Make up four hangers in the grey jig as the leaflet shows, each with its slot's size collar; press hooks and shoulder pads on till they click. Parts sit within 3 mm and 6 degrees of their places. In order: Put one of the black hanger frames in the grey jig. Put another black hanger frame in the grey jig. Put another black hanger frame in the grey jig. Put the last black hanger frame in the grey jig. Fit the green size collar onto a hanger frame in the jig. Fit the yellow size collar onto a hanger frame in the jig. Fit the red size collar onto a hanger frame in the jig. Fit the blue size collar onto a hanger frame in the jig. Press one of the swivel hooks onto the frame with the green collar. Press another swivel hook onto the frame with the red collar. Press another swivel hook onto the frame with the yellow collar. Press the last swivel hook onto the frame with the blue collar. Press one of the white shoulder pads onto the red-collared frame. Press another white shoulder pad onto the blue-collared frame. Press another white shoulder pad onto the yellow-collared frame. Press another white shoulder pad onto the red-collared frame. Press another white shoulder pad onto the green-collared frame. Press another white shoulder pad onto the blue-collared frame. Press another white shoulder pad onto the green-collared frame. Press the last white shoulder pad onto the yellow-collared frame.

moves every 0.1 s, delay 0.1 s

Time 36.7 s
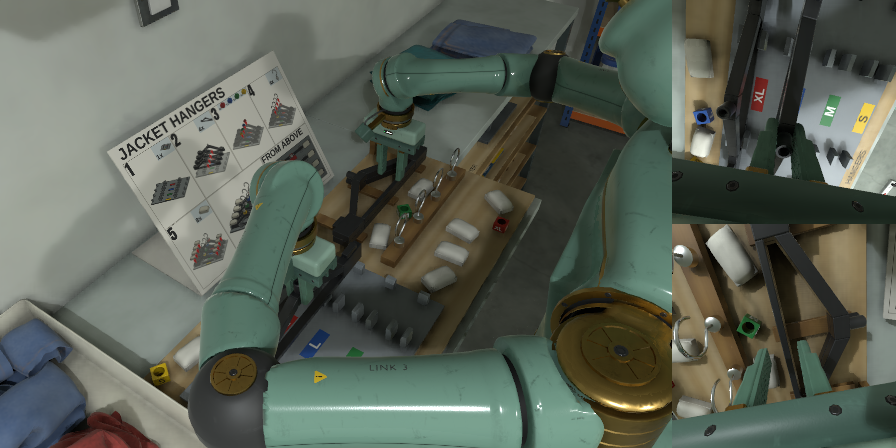C544 R525682475499600501415499553030e596633485 L483672386503600504584500446015e477615312

hold
R501507499 L500509500500501499500
R502515498 L500518500
R501520498 L499519498
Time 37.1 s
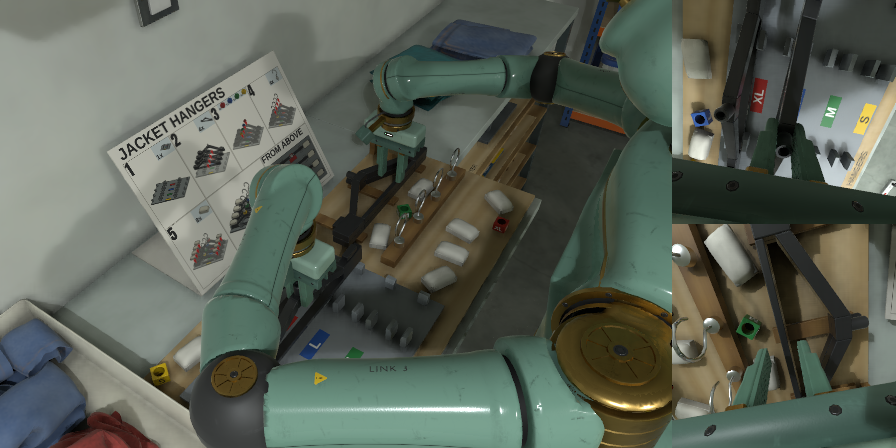C544 R525684475499600501415499553030e596633485 L483674386504600504584499446015e477616312

R501521498 L498513496500500501500
R501517499 L499509498499500502500
R501512500501501500470 L501507500497500502500
R500506500 L501506501496501502500
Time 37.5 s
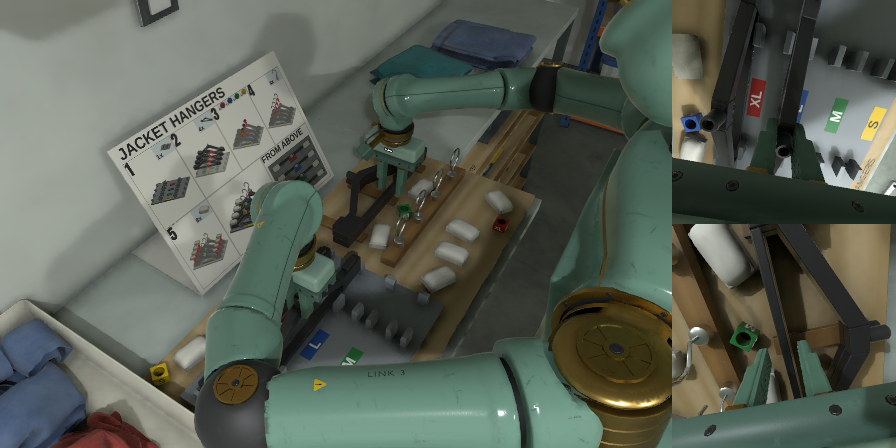C544 R525692474499600501416499554030e597638484 L483680386503600503584499446015e477619312

R500501500500500500500 L502505501497500502500
hold
L501500500
hold
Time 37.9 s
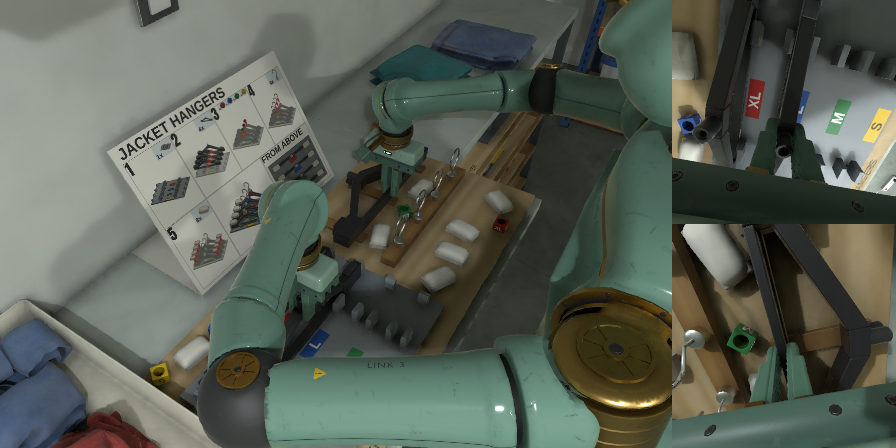C544 R525693474499600501416499554008e597639483 L483682387500600499584499446015e477620315

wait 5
R501499499
hold
hold
hold
R500490500 L501500500500500500527
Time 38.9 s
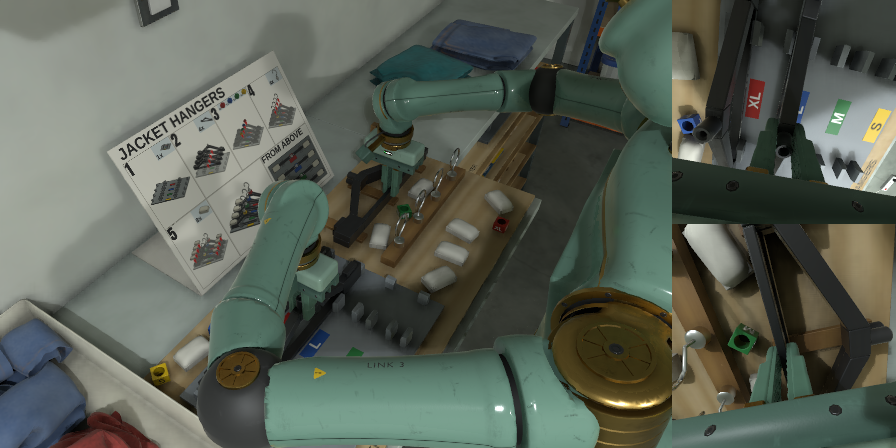C544 R525693474499600501416499554008e597639483 L483682387501600499584499446015e477620315

R500479499 L501498500
R500464499 L500491500
R500451498 L500481500
R499444496501500501500 L500465501
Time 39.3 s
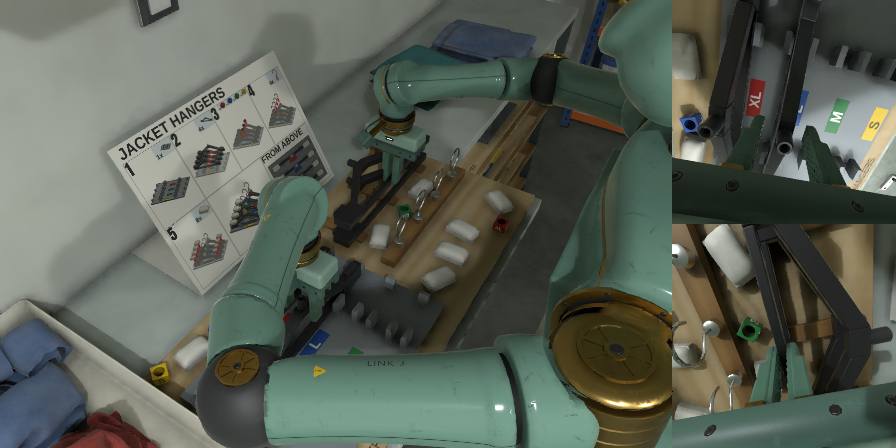C544 R525685474499600501416498554008e597634485 L483680387501600499584499446042e477619315

R497447494502500503500 L501451504
R492460486505500509500e498485502 L500443511
R486475477509500515500 L500440519
R479490469514500520500 L500440526
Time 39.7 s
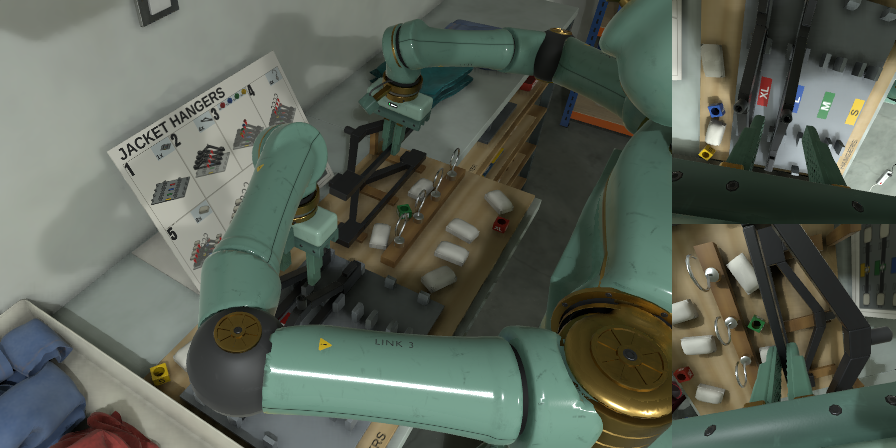C544 R522663469489599507417487554008e596623487 L483658390500600499584499446042e477607317

R474499464516500525500 L502442530
R473503460517499527500 L505451531
R474501459517499528500 L508462530
R474500458517500528500 L511479529
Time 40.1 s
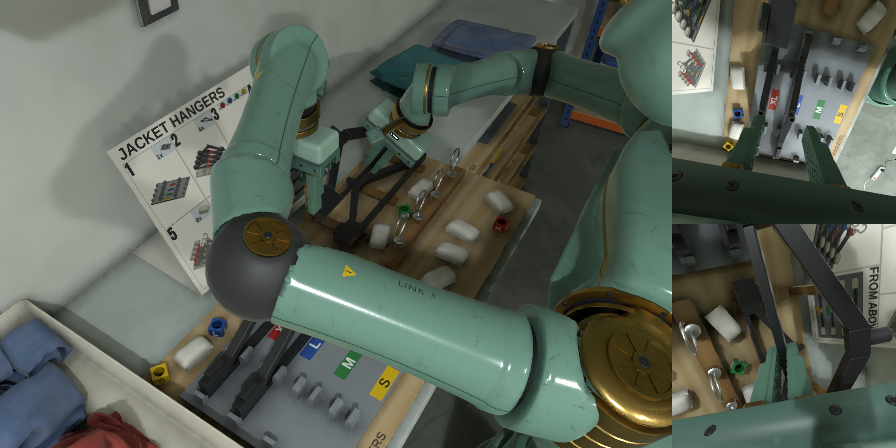C544 R512662454456584530429446545008e591629484 L484635403501600499584499446042e481591330

R474499457518500528500 L514494527
R475499457518499528500 L513502521
R476499457518499528500 L509503513
R477499456517500527500 L504501506
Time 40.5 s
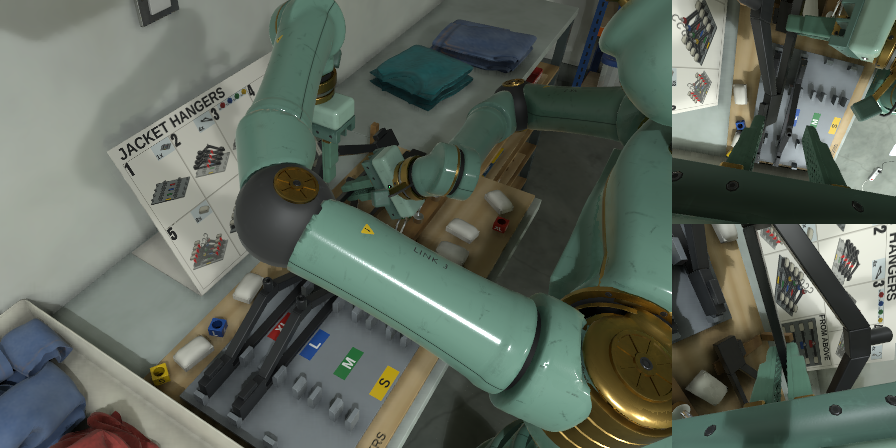C544 R502663438430555546454416530008e580641473 L489632413501600499584499446042e486587342

R478498456517500526500
R482498462515500522500e475512464
R487498470512499518500 L501500499
R491499480508499512500
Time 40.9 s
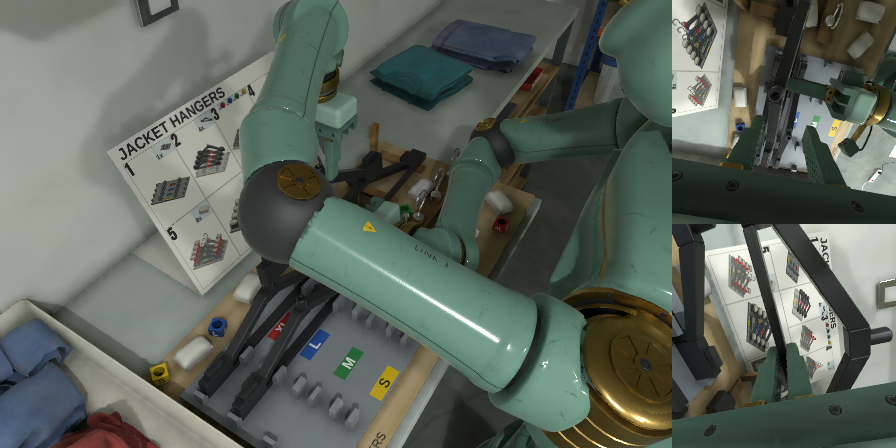C544 R492662419417510555492401506008e568650457 L489633414501600499584499446042e487587343

R495500487505500507500
R498499494503500503500
R500500498
hold
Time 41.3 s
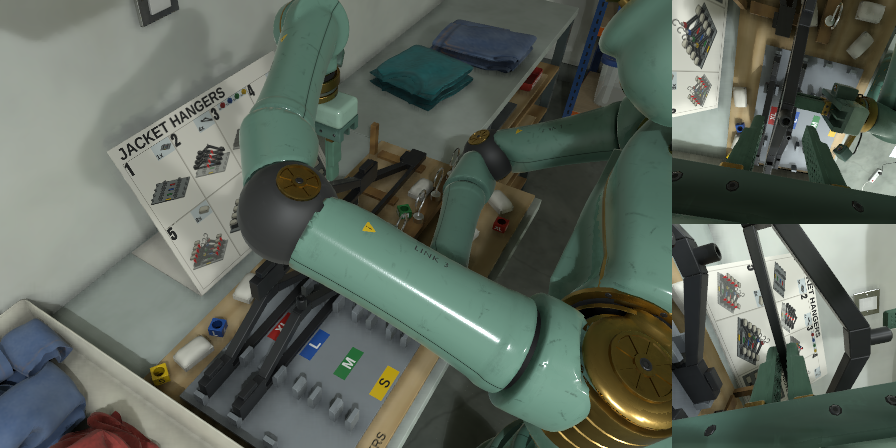C544 R490662414417498555501400499008e565652450 L490633414501600499584499446042e487587343

hold
L501508500500500501500
L501517500
L502523500
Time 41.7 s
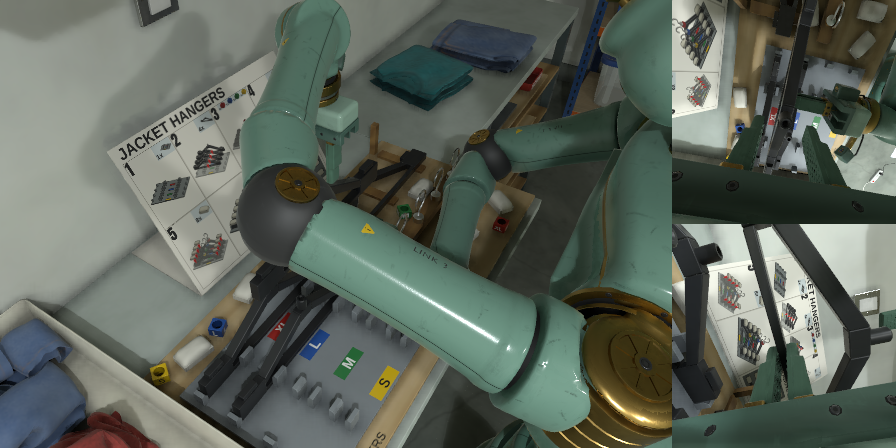C544 R490662414416499555501400499008e565652450 L490635414500600499584500446042e486588343

L502526500
L502522500
L502515500
L501507500
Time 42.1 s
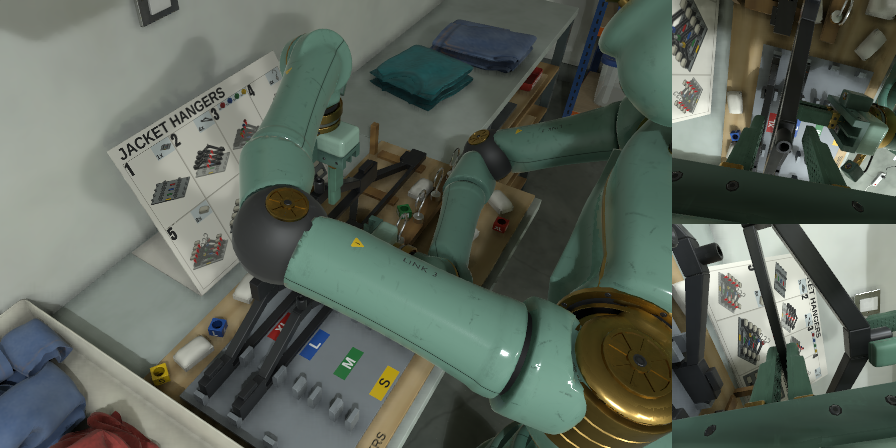C544 R490662414416499555501400499008e565652450 L490645415500600499584500446042e485594343

hold
hold
L501499499500500500460
L501499500500500500460
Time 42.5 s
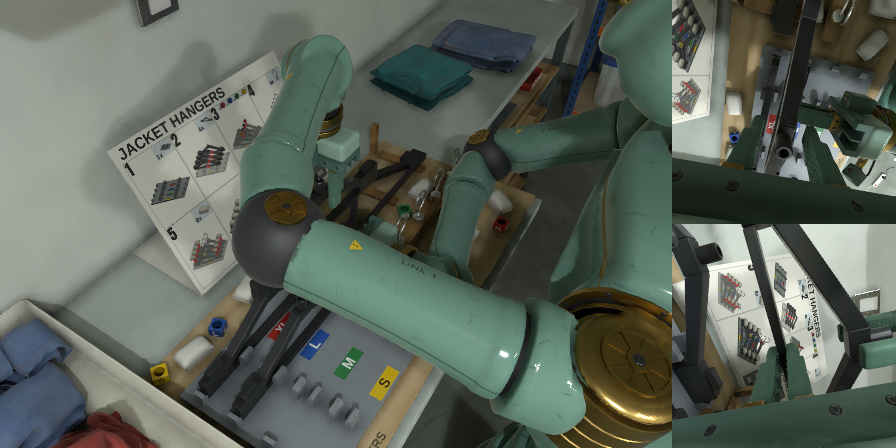C544 R490662414416499555501400499008e565652450 L490646415500600499584500446040e484595343

L501499500500500501475
hold
hold
hold
R501499499500500500522
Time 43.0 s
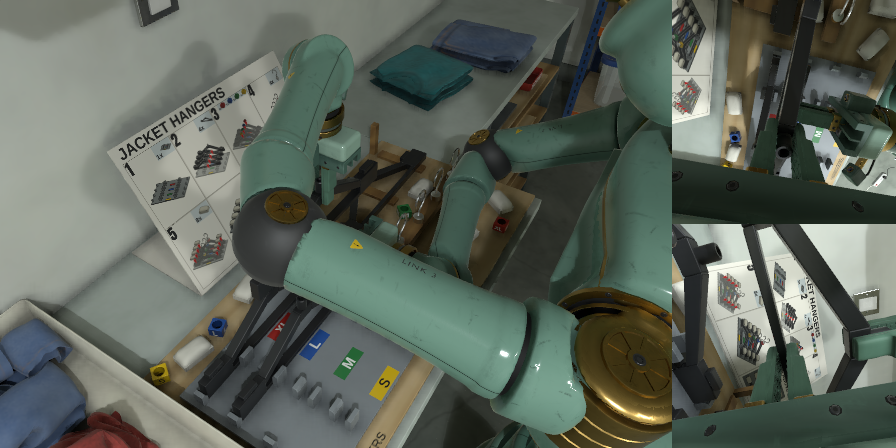C544 R490662414416498555501400499008e565652450 L491646415499600499584500446015e484595343

hold
hold
hold
R504500498
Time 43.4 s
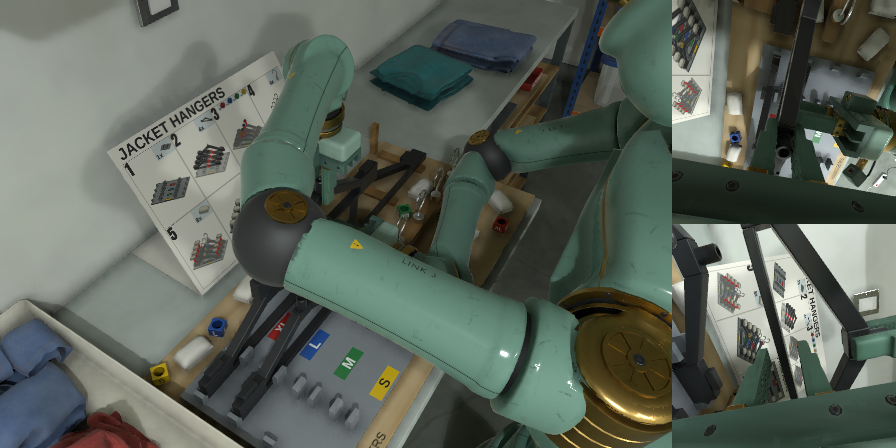C544 R490662414416498555501400499030e565652450 L491646415499600499584500446015e484595343

R511500493
R519500490
R526499488499500499500
R529499497497500495500e515514503 L498499496
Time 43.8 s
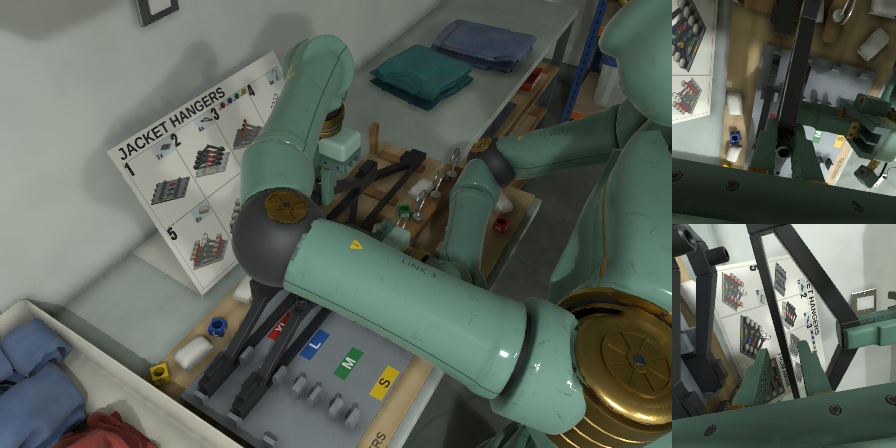C544 R494662412416499555501400499030e567656449 L491646415499600499584500446015e484595343

R528500513494500490500e519508516 L494499490
R521500518493500489500e518504518 L487498479
R511500511 L479498467
L480498468e490505470
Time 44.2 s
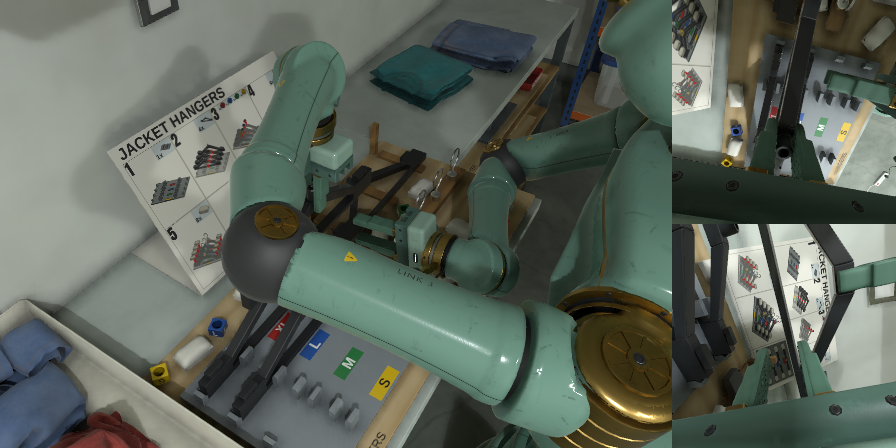C544 R506662415417514554488401508030e574660454 L487646408499600499584501446015e483595338

L490500483500500499500
L498500497
hold
R500499500 L501499500
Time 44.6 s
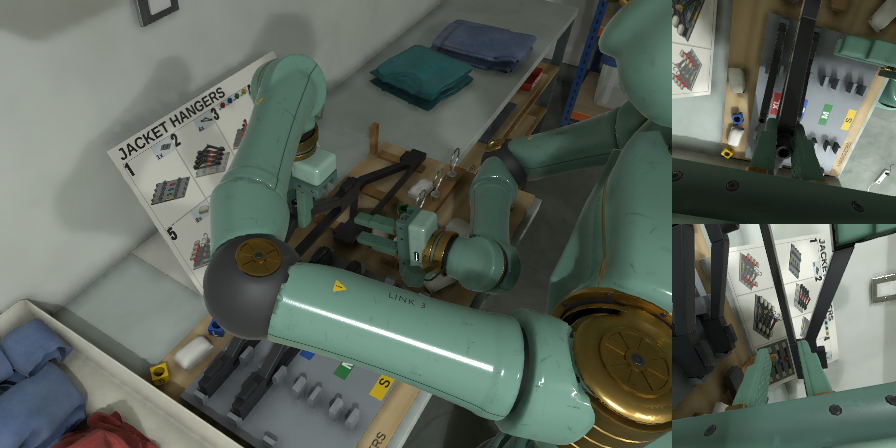C544 R506662416417514554488401508030e575660455 L482646402500600499584500446015e480597330

R502499503500500499500
R505499509499500498500
R511499521498500497500 L501499500
R519498536497500496500e524487534
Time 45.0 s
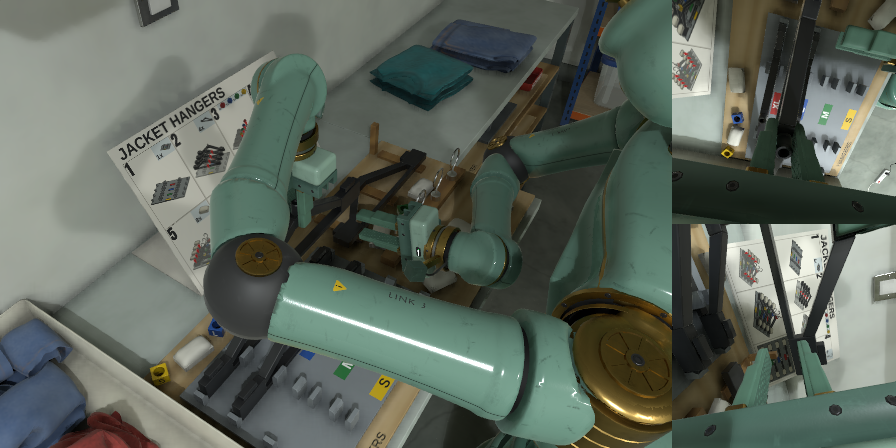C544 R508662418417516554486401509030e576660456 L482646402500600499584500446015e480597330

R524499547494500492500e533478544
R524501553491500486500e539470548
R521503552488501481500e540463544
R517504546486501477500e535459536
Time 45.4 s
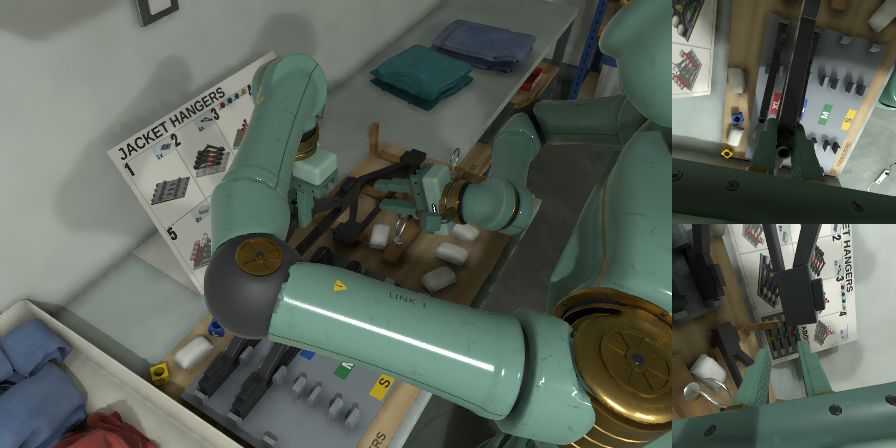C544 R517662439421535551471406519030e589651474 L482646402500600499584500446015e480597330

R513505539484500474500 L503500496
R511505534483500473500 L507501489
R510503531483500474500 L514501477501500499500
R511502529483500474500 L522502462502500498500
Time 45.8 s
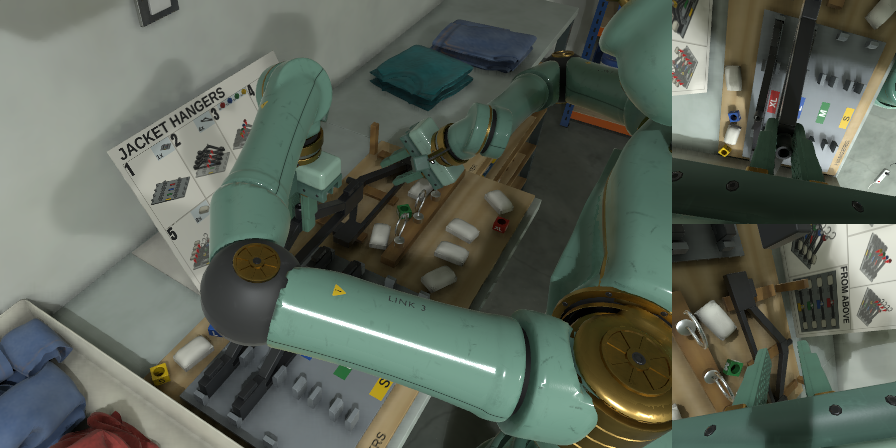C544 R522664456442572538439430538030e603634487 L484646399499600500584500446015e479597328

R510504527483500474500 L527507454502500498500
R508510525483500474500 L528513455502500498500
R505521523484500477500 L522524465
R500532519487500481500 L512536479
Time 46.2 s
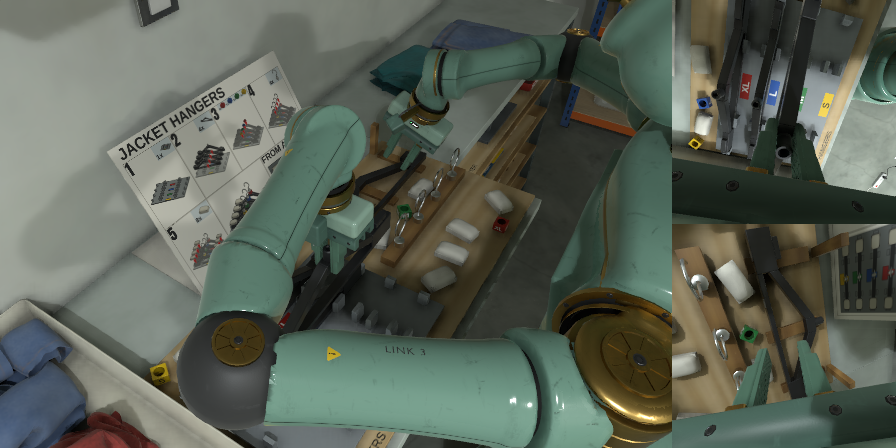C544 R526668468474595517420469551030e605625489 L495651381501600504584501446015e478599310

R498537514491500485500 L505542491
R497534510493500488500 L501539497
R498526506495501491500 L501530500
R499517503497500495500 L501519501
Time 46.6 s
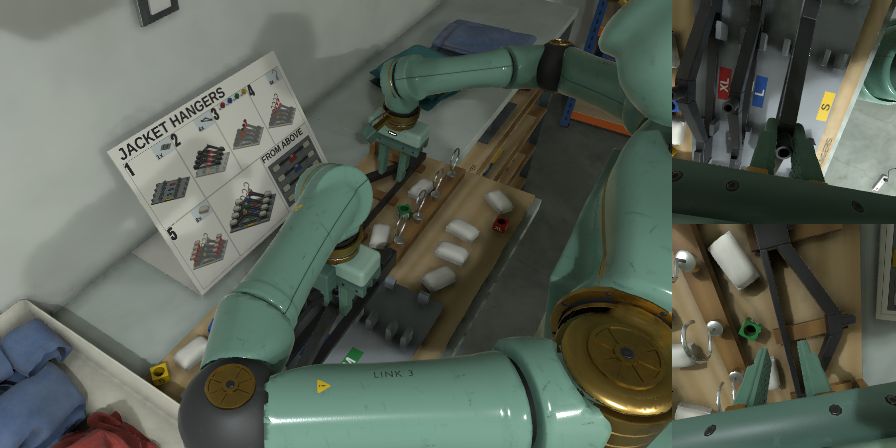C544 R525681473494600504416493553030e599629487 L497666377502600503584500446015e477609306

R500509502499500498500 L501510501
R501504501500500499500
L501500499
hold
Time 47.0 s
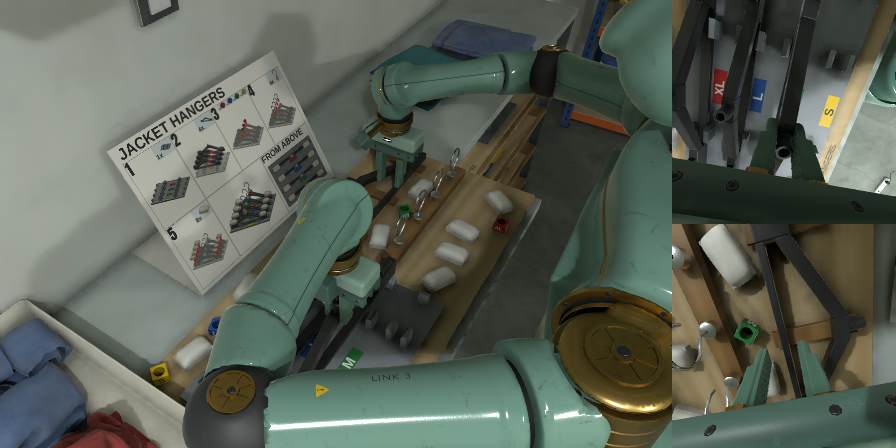C544 R524686474499600501416499554030e596631486 L497672378502600503584500446015e477613306

hold
R500507500 L499501500
R501515501 L499504500501500499500
R501519500 L499510500
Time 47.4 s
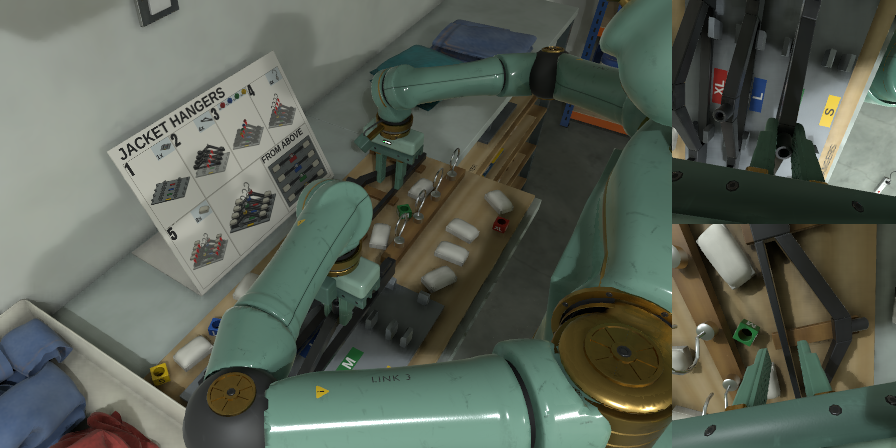C544 R524688474500600501416499554030e596631485 L497673378502600503584500446015e477613306

R501519500 L500514499
R501517500 L499514497
R501512500500500501470 L499512496499500501500
R501506499 L500509498498500501500
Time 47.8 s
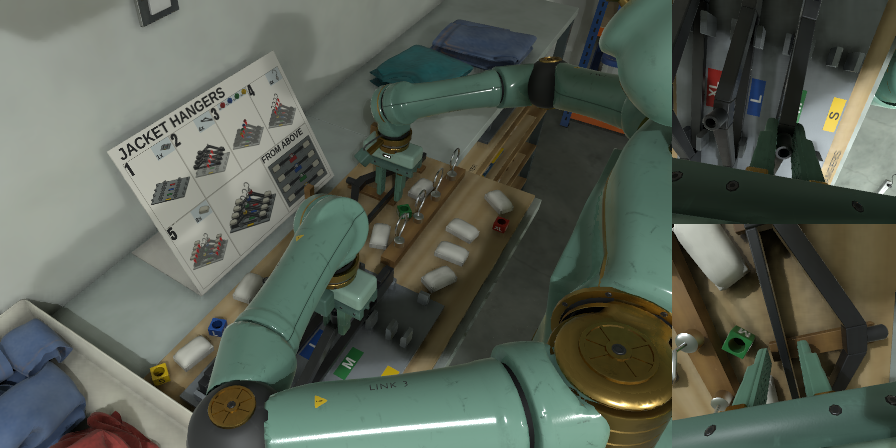C544 R525696475500600501416499554030e596636484 L497678377503600504584500446015e477617305

L501507500497500502500
R501501500 L501506501497500502500
L501505502497500501500
L501503501
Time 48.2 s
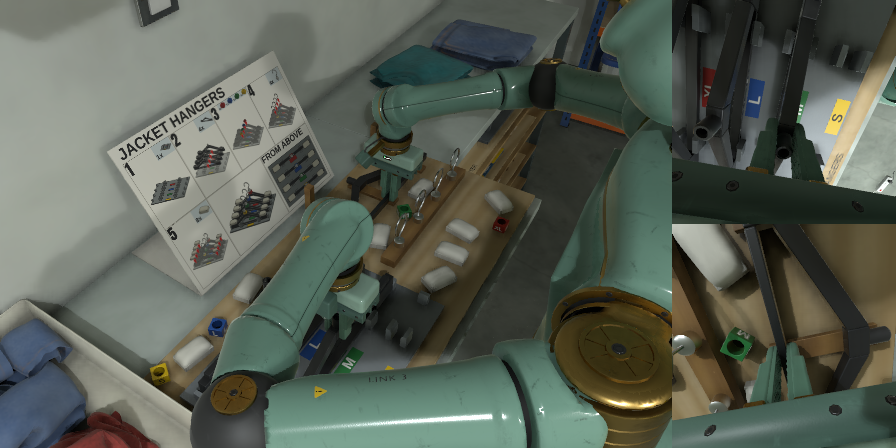C544 R525697474499600501416498554008e597636484 L497681377500600500584500446015e477618308

L501501501500500500500
hold
hold
R501493500 L500501500500500500527
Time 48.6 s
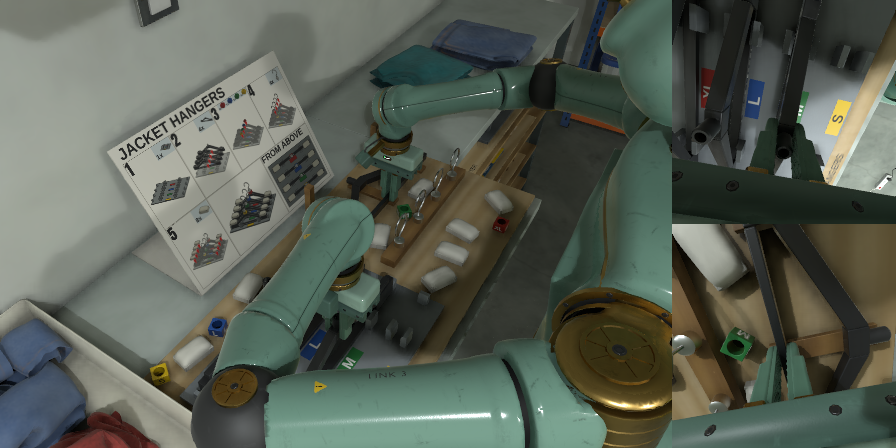C544 R525697474499600501416498554008e597636484 L497682378500600499584500446015e477618309

R501482500 L500499500
R501463500 L501492499
R501448500 L501482499
R499441499501500500500 L500468500
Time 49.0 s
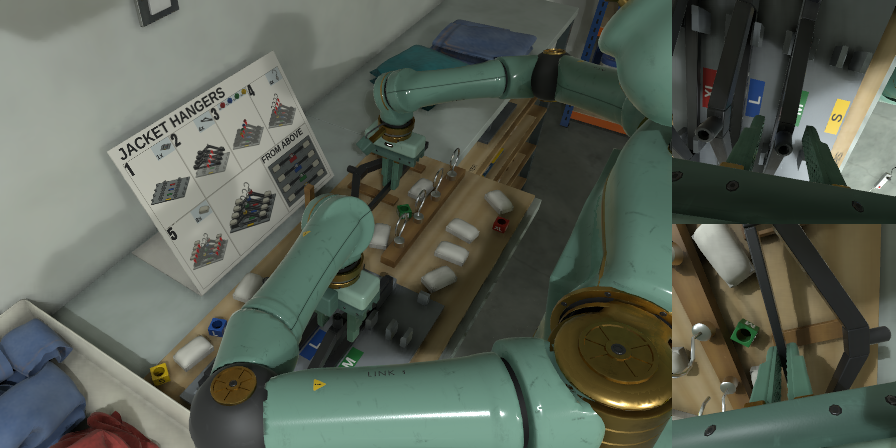C544 R525686475498600501416498554008e597632486 L497680378500600499584499446042e477617309

R497442497501500501500 L498457503
R493453490504500506500 L494452513
R488467482508500512500 L490451525
R481483473513500519500 L486453534
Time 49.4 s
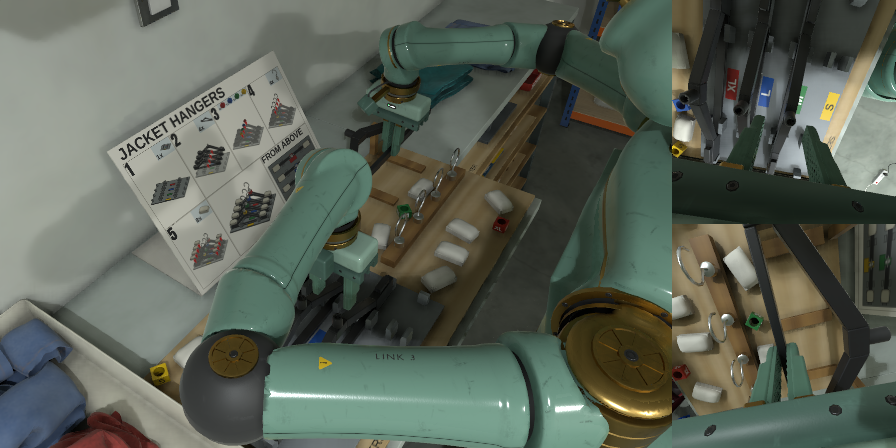C544 R523665472492599506416490553008e596620488 L495662382500600499584500446042e477606311

R475493467516500525500 L482456539
R472500463517500527500 L481457542e508480537
R471502462518499528500 L482457543
R472502462518499528500 L486463543
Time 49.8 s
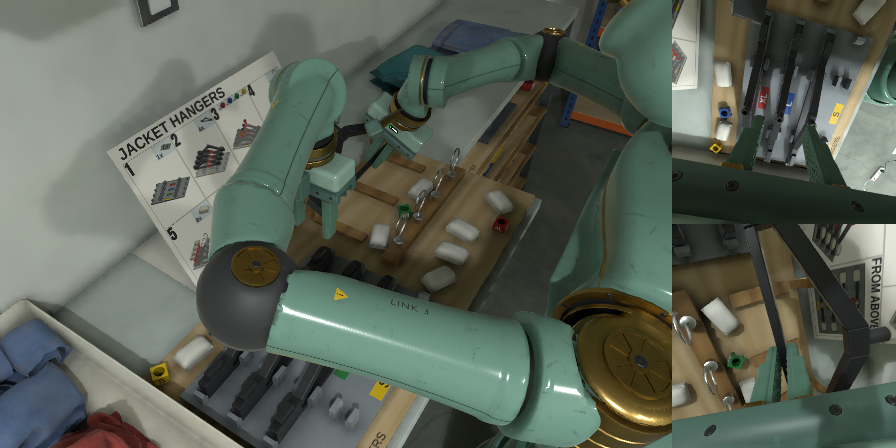C544 R512662458458586529427449546008e593623486 L488642399500600498584499446042e479595325

R473501462518499528500e475532478 L492471541501500501500
R474501461518499528500e472535472 L503484537
R474499459518500529500e470533468 L510495532
R475498460518500528500 L511502523
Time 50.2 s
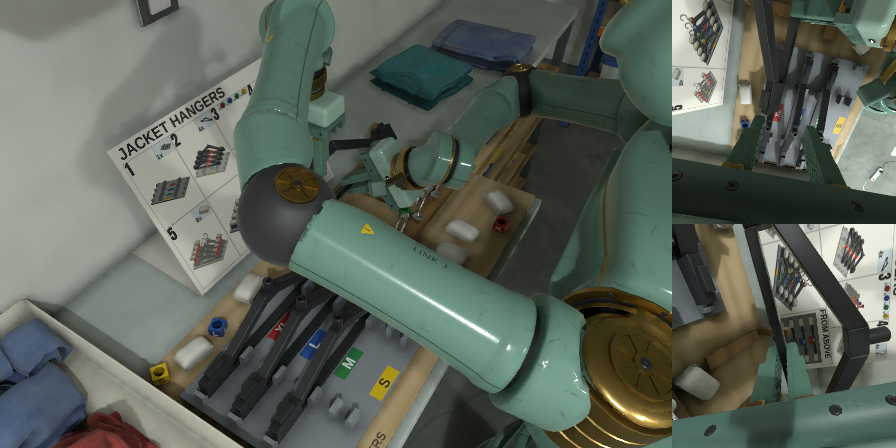C544 R500663441429552547456415528008e582636477 L486632416500600499584499446042e486588343

R477497461517499527500 L508503514
R481498465515499524500 L504502505
R485499471513500519500
R490499480509500513500e486507478
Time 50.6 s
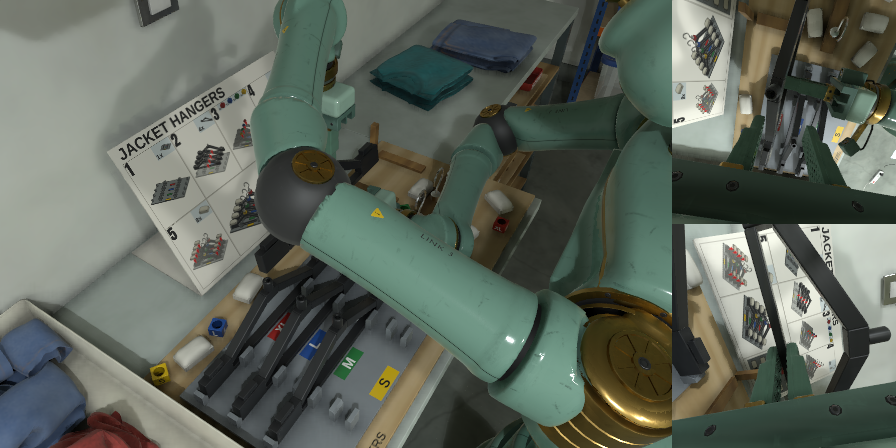C544 R491662426417511554491401506008e570647462 L489633421500600499584500446042e490588350

R494500488506500508500
R498499494
R500500498501500501500
L501499500
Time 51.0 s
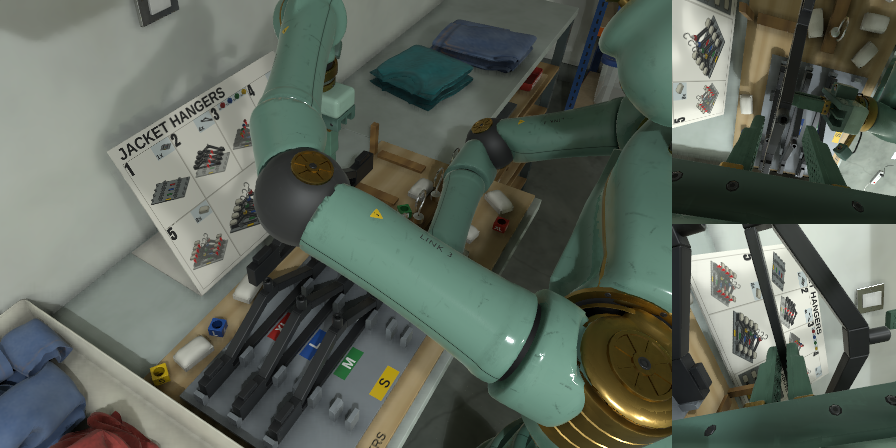C544 R489662421416499555501400499008e566649455 L489633421500600499584500446042e490589349

hold
L501500500
R501499500 L501505500
L501511499500501500500
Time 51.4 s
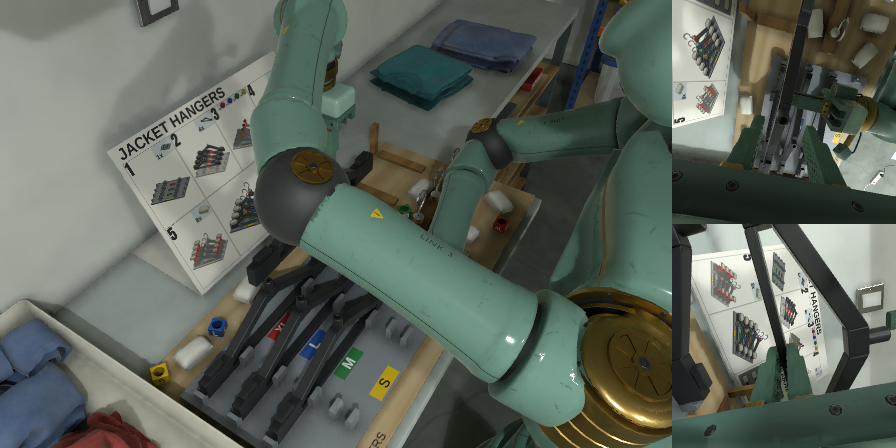C544 R489663421416498555501400499008e566649455 L489633421500600499584500446042e490589350

L500517499
L500522499
L500523500
L501521501
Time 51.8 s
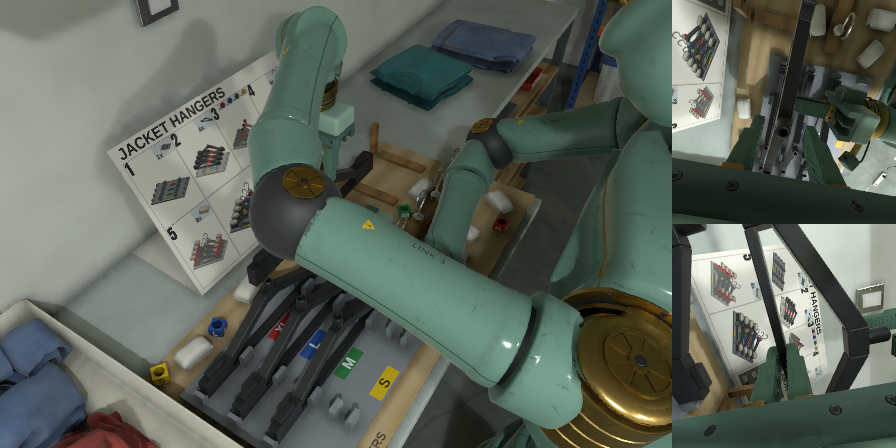C544 R489663421416498555501400499008e566649455 L489640421500600499584500446042e488593349

L501515501
L500508500
L500503499
hold
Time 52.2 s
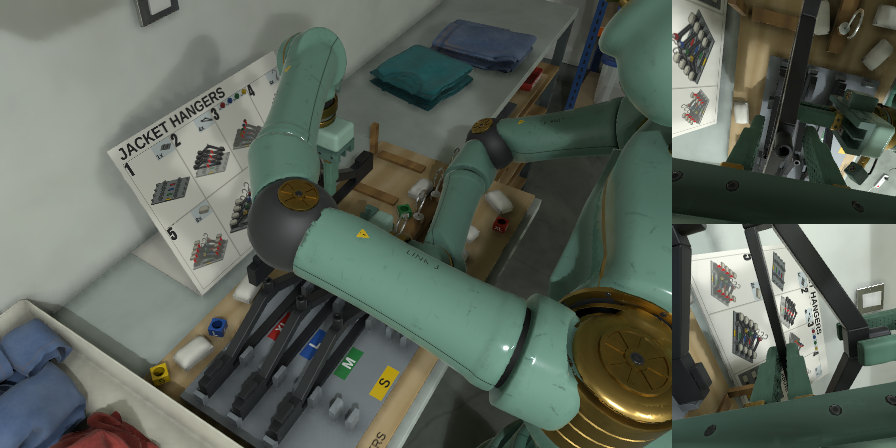C544 R489663421416498555501400499008e566649455 L489647421500600499584500445042e487597349

L501500500
L501500500500500500460
L501499500500500500460
L500499500500500500460
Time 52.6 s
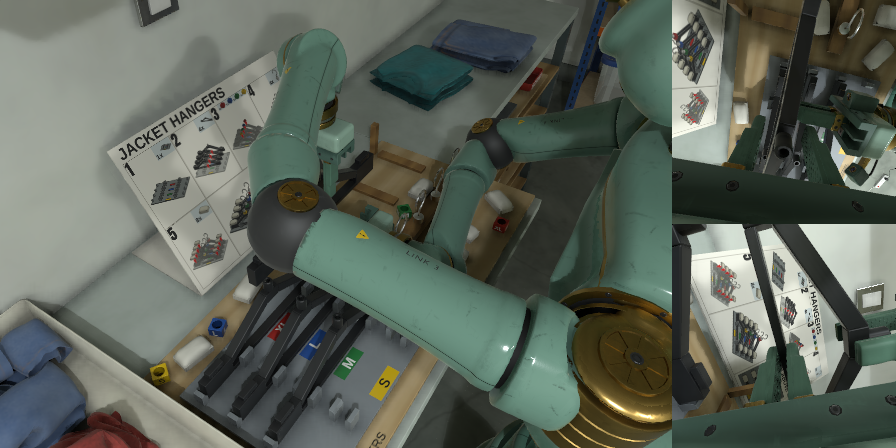C544 R489663421416498555501400499008e566649455 L489647421500600499584500445041e487598349

hold
hold
hold
R500499499500500500522 L501499499
hold
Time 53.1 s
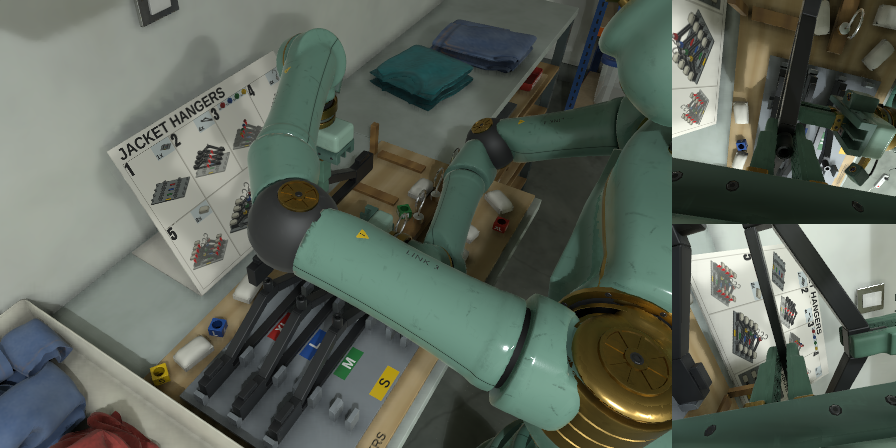C544 R489663421416499555501400499008e566649455 L489647421500600499584500445015e487598349

hold
hold
R505499498
R511499494
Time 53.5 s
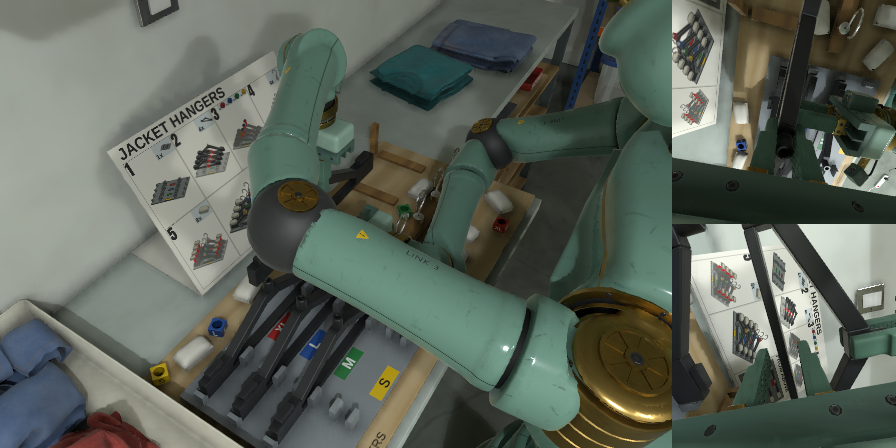C544 R489662421416499555501400499030e566649455 L489647421500600499584500445015e487598349

R519500491500499499500
R525500490500498498500
R527501500498496493500e514502515 L498499497
R527502517496493485500e520485534 L495499490
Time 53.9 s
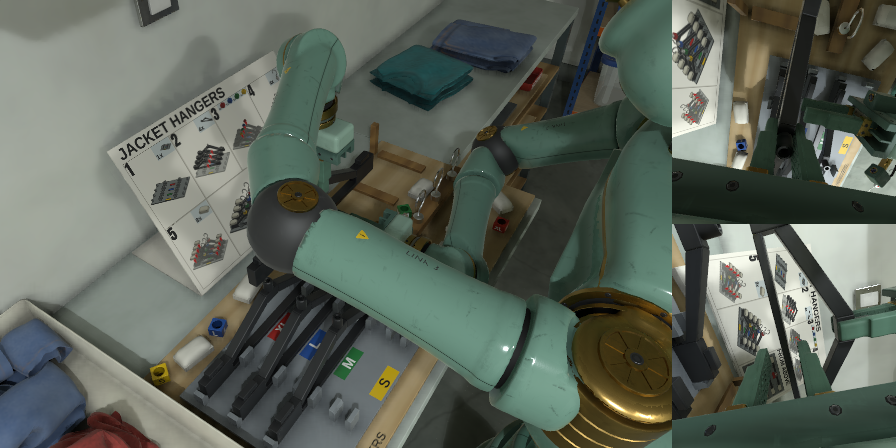C544 R496663418415500553499400499030e570654456 L489647421500600499584500445015e487598349

R528501531495490478500e528467550 L487499479
R530499538493488474500e537450558 L477500466
R531498539493487472500e544438556 L474500455
R529498536493487471500e550435546 L479499450
